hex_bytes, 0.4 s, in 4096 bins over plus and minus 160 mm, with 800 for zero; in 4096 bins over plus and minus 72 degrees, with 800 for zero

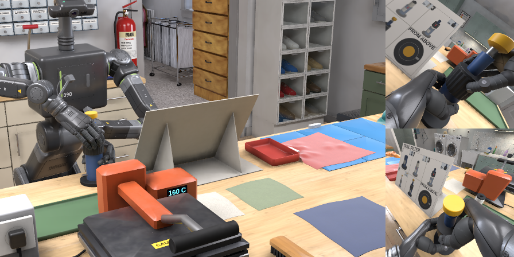R -327 550 1601, 31 87 38, 77 0 -63, 57, tips 17 11 125, 21 83 126, 4 84 125, -13 79 121, -27 79 109. L -330 628 1595, -31 29 -90, -94 1 33, 44, tips 16 -18 124, 21 -76 125, 4 -79 125, -12 -80 122, -27 -76 109. Base. Camera 1539, 0 31 95, 100 0 0

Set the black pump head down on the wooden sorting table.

8068057FF9BF7FA4F88E07E779282D807843818806828810800800800800800800800800800800800800B15800800800800800800800800800800800800800800800800800800
